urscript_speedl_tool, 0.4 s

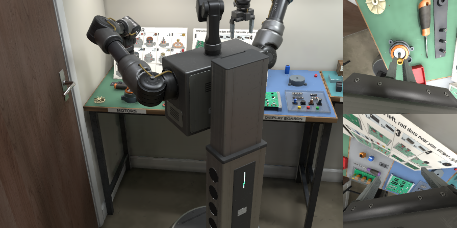R 335 679 1928, 0 100 0, 87 0 49, 110. L -248 843 1774, 0 100 0, 63 0 78, 16. Base. Camera 962, -2 51 86, 100 4 0

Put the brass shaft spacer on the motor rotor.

speedl(in_tool([0.000, 0.000, 0.000, 0.00, 0.00, 0.00]), a=5) # right
rq_move(0) # right
speedl(in_tool([0.002, -0.002, 0.051, 0.00, 0.00, 0.00]), a=5) # left
rq_move(229) # left
set_base([0.000, 0.000, 0.000])
